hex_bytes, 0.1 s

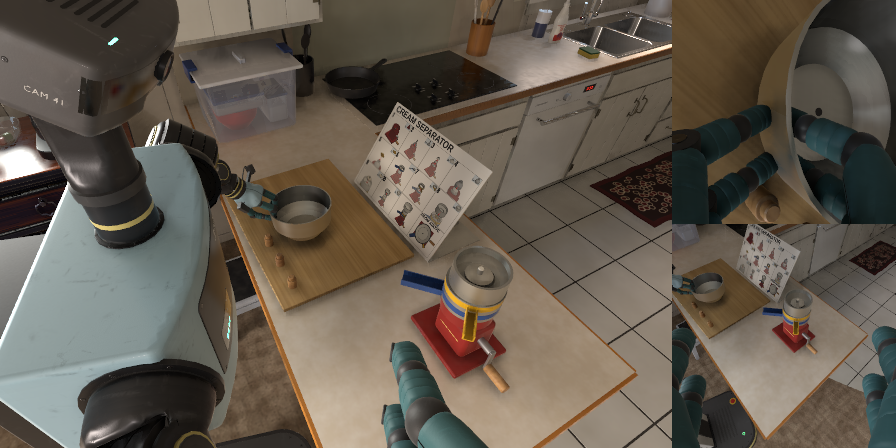R 96 203 72, 23 53 82, 97 -4 -25, 112, tips 19 -66 131, 19 66 131, -19 66 131, -19 -66 131. L -183 780 873, 58 78 24, 81 -51 -29, 0, tips 19 0 127, 19 -14 128, -19 -11 127, -19 7 126. Base. Camera 864, 0 69 72, 100 0 0

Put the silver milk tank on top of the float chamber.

80080080080080080000080080080080080080080080080080080080082182C7B8800800800FFF800800800800800800800800800800800800800800800
